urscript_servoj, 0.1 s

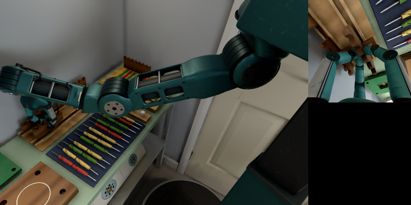R joints -52 59 45 -41 -100 -99, 491 408 67, 1 0 -100, -79 61 0, 4, tips 0 -6 150, 15 9 152, -6 3 150. Torso joints 564. Base. Camera -108 453 653, 54 -50 -67, -60 -79 10
servoj([-0.9055, 1.0225, 0.7874, -0.7150, -1.7411, -1.7256])
rq_move(249)
set_thumb([0.000, -0.006, 0.150])
set_index([0.015, 0.009, 0.152])
set_middle([-0.006, 0.003, 0.150])
set_torso([0.564])
set_base([0.000, 0.000, 0.0000])

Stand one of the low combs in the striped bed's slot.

servoj([-0.9070, 1.0258, 0.8072, -0.7176, -1.7601, -1.7418])
rq_move(222)
set_thumb([0.000, 0.013, 0.136])
set_index([-0.016, -0.009, 0.129])
set_middle([0.020, -0.011, 0.128])
set_base([0.000, 0.000, 0.0004])
